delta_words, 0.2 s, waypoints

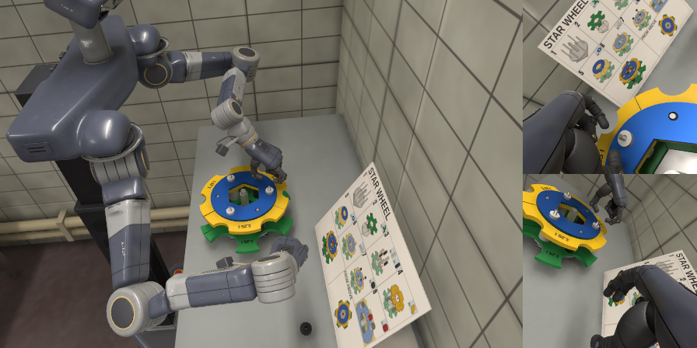R -8 767 482, 2 99 12, 22 -12 97, 54, tips 15 12 124, 24 80 125, 6 82 125, -10 40 66, -21 39 60. L -38 799 799, 0 100 -1, -93 0 38, 18, tips 17 -24 108, 17 -69 108, 6 -45 64, -10 -43 57, -22 -41 52. Base. Camera 974, -5 69 72, 100 7 0

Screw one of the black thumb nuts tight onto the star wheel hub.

R right 17 down 43 near 19 tipnear 2 ccw 5 close 1t500499500i500499500m500499500r500500500l499500499 L left 5 up 27 away 38 tipnear 1 cw 6 tipright 1 open 4t500502499i500496500m500500506r500502507l500501504 B500500500
